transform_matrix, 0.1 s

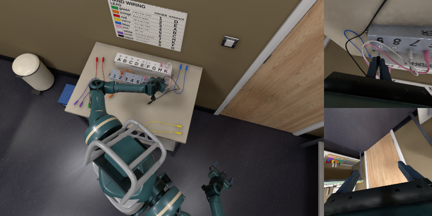R 410 -329 99, 71 0 -71, 0 100 0, 110. L 542 327 94, 68 22 -70, -30 95 0, 10. Base. Camera 63 -134 1344, 26 24 -93, 74 -68 3
right matrix: -0.707 -0.004 0.708 0.410 -0.003 1.000 0.003 -0.329 -0.708 0.000 -0.707 0.099; gripper: 0.110
left matrix: -0.671 -0.304 0.676 0.542 -0.215 0.953 0.216 0.327 -0.709 0.000 -0.705 0.094; gripper: 0.010
base: 0.000 0.000 0.000

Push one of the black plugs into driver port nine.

left matrix: -0.672 -0.304 0.675 0.540 -0.214 0.953 0.216 0.326 -0.709 0.000 -0.705 0.085; gripper: 0.000
